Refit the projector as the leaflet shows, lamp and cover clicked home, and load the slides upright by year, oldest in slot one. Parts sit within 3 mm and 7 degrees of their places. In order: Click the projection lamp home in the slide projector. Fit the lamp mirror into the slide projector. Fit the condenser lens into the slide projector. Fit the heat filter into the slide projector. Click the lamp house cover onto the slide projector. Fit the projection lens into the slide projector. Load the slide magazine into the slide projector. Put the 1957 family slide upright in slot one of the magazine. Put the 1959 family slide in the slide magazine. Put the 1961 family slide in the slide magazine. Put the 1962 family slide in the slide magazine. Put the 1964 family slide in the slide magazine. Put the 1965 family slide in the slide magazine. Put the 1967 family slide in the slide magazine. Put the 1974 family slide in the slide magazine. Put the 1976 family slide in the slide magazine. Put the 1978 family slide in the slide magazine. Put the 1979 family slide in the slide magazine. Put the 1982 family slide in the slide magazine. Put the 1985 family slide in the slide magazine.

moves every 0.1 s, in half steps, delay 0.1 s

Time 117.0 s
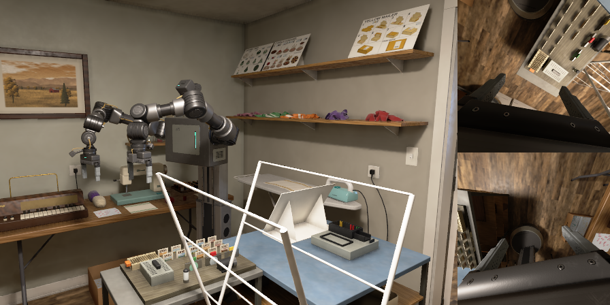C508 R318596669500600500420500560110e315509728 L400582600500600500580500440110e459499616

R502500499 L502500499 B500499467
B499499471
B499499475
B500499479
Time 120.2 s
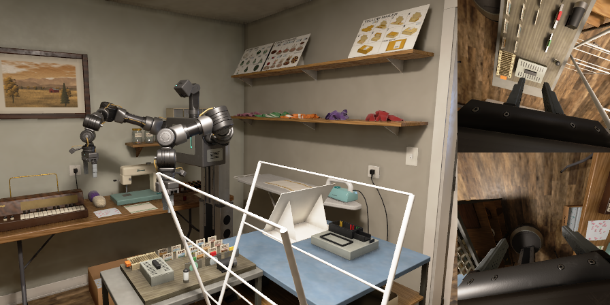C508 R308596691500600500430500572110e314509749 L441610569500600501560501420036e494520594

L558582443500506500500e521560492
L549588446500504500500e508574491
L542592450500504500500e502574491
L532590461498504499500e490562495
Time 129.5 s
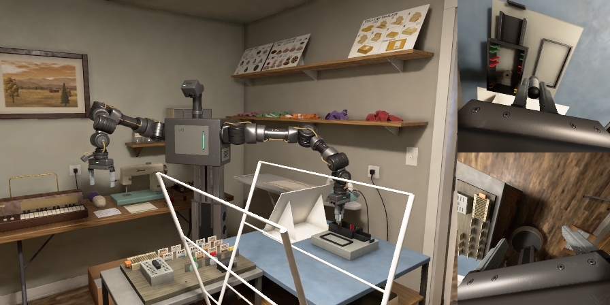C508 R350596629500600500405500532110e327509687 L641642652500600500420500440021e605540690

L495498497 B500500521
R494500502
R494502502 L494498495
hold
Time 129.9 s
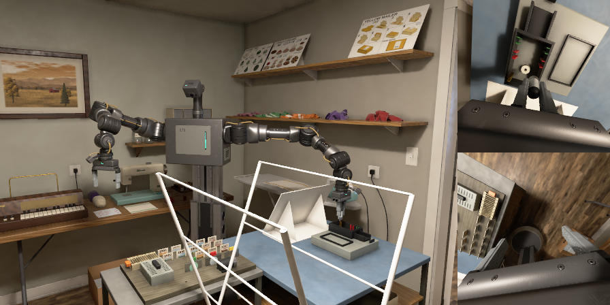C508 R356596624500600500404500527110e332509678 L645642662500600500423500436021e609540701

hold
hold
L515498514500508500500
L524496526500514500500
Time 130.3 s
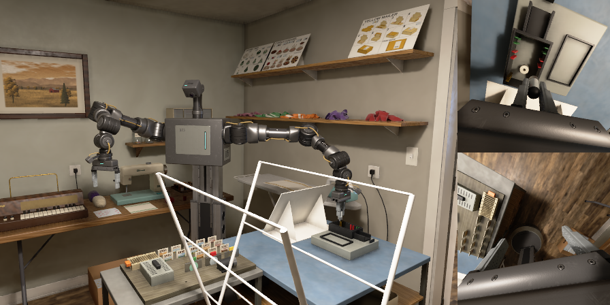C508 R355596624500600500404500527110e331509678 L645642662500600500422500437021e608540701

L525502528500514500500
L516514518500510500500
L509514510
hold
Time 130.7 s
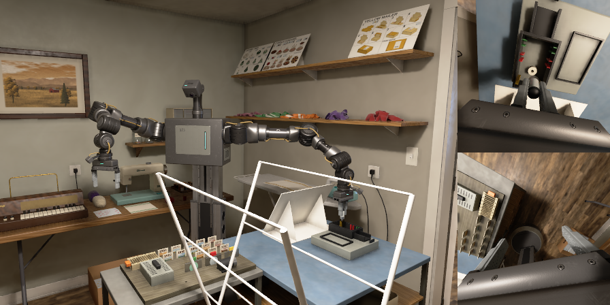C508 R355596624500600500404500527110e331509678 L649644666500600500418500443021e608540700

hold
hold
hold
hold
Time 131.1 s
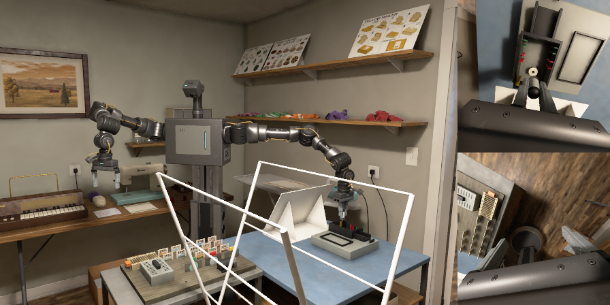C508 R355596624500600500404500527110e331509678 L649644666500600500418500443021e608540700

hold
L500522500
L501542502
L502548501
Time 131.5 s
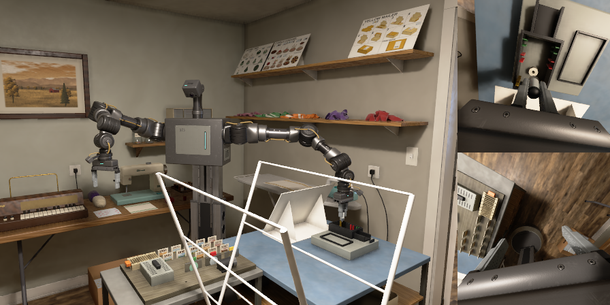C508 R355596624500600500404500527110e331509678 L649648666500600500418500443021e608541698

L502542501
L500532500
L498524501
L501516502e498498480
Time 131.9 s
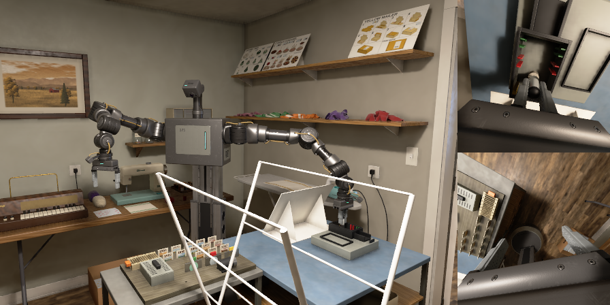C508 R355596624500600500404500527110e331509678 L650654666500600500418500443021e607544694

L500514500e496500480
L498510501
hold
hold
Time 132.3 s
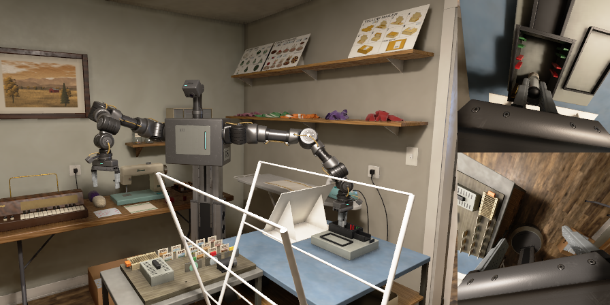C508 R355596624500600500404500527110e331509678 L650657666500600500418500443021e607544691

hold
hold
L500508500
L500516500
L502520499
